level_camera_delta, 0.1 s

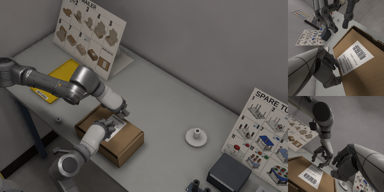R -138 1040 710, 40 72 57, 42 -69 58, 16, tips 16 34 134, 26 67 136, 6 66 136, -11 43 71. L -115 1104 845, 12 94 32, -86 -7 51, 30, tips 15 -27 134, 25 -74 135, 6 -73 135, -11 -43 71. Base. Camera 1202, 0 76 65, 100 0 0

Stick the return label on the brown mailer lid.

R500500501500500500501t500499500i500500500m500500500r500501500 L484506485500500502502t500500500i502496501r500500500 B500500500
